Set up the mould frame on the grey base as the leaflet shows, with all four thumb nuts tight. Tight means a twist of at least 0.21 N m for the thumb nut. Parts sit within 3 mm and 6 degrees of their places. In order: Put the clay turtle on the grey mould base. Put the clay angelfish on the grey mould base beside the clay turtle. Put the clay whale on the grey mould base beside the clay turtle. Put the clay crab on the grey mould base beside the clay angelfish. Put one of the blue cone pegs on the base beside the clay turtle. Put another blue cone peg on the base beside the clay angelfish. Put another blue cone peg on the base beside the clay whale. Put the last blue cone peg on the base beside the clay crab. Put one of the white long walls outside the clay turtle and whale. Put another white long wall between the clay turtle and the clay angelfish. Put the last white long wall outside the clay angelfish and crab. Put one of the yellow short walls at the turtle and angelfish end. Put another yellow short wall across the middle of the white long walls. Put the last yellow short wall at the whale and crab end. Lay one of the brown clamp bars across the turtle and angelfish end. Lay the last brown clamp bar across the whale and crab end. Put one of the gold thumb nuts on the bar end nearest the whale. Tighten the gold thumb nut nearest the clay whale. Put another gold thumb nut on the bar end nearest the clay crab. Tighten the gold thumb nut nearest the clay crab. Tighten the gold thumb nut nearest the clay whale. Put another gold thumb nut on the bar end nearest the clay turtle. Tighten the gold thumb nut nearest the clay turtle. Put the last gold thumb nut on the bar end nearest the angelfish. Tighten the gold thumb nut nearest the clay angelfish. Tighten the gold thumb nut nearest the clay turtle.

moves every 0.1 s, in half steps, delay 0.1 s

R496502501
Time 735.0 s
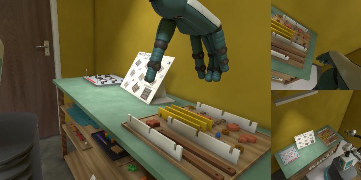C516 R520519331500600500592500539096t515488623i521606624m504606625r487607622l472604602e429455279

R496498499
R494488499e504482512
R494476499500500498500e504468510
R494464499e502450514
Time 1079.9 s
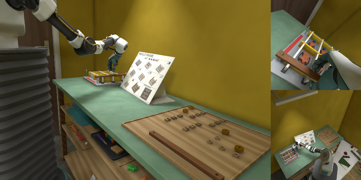C516 R460562587497600501446498584031t515523624i524570626m507570626r490541565l479539559e434517498

B470479451
R503500491 B465476442
B460473434
B457472429
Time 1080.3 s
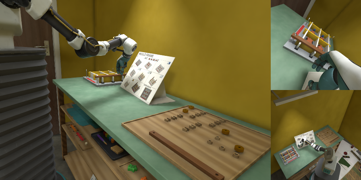C516 R486561547497600502462497592031t515524624i524570626m507570626r490541565l479539559e443517468

B456470429
B458473431
B461475435
B465478441
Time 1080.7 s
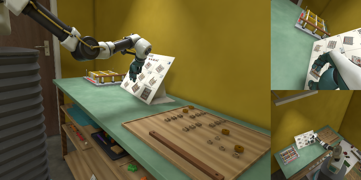C516 R504562505498600502478497598031t515524624i524570626m507570626r490541565l479539559e448517430

B471481452
B477485463
B485490475
hold
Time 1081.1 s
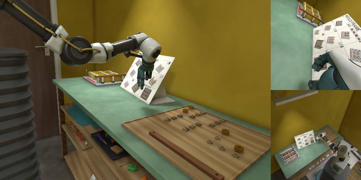C516 R510561471499600503491497600031t515523624i524570626m507570626r490541565l479539559e446518407

hold
hold
hold
hold
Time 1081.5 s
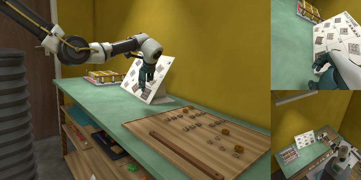C516 R511562470498600503492497600031t515523624i524570626m507570626r490541565l479539559e446518407

hold
hold
hold
R507500468500510500500
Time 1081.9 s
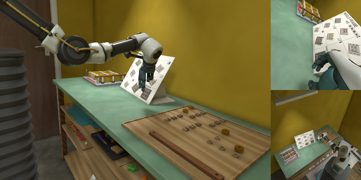C516 R511562469498600503492497600031t515523624i524570626m507570626r490541565l479539559e447518407

R516500437500518500500
R527502402500528500500
R533502389500534500500
R533502381500536500500
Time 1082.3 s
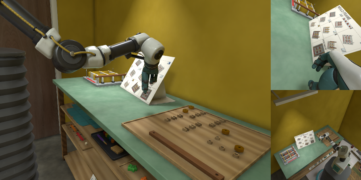C516 R516561454499600502509498600031t515524624i524570626m507570626r490541565l479539559e446523392

R533502381500536500500
R533502381500536500500
R533502381498536500500
R533502381498536500500
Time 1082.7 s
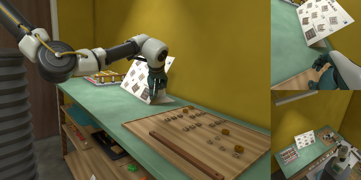C516 R523561430500600502534498594031t515524624i524570626m507570626r490541565l479539559e446523369

R534502383500536500500
R533502381500538500500
R533502381498538500500
R533502381498536500500
